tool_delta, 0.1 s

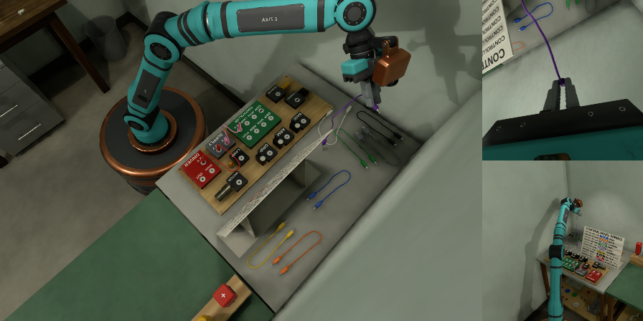R 295 656 471, 30 77 -57, 88 1 48, 11. Camera 1019, -6 90 43, 100 7 0

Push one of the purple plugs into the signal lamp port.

R500501502500500500489
